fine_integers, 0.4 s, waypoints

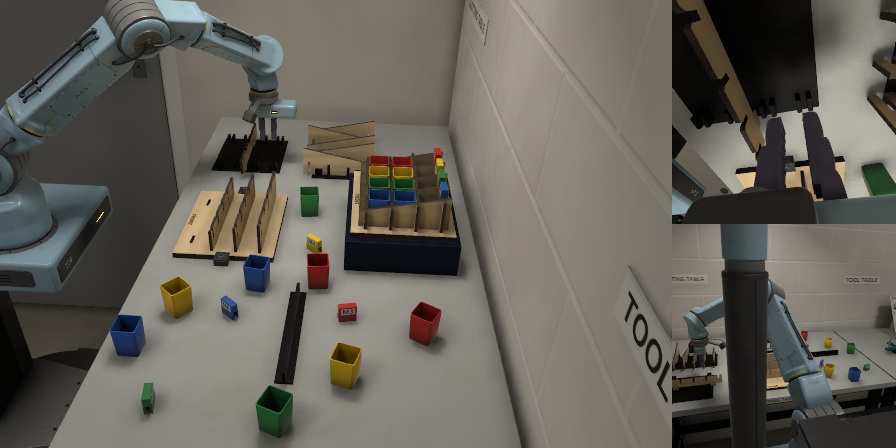R 559 304 85, 0 0 -100, 100 1 0, 15. Base. Camera 783 -1057 731, -3 83 -55, 100 5 2
55890,30390,8485,-22132,-22293,19,1501,0,0,0

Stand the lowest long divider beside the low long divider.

50704,33520,7547,-22121,-22301,11,1500,1,1,0
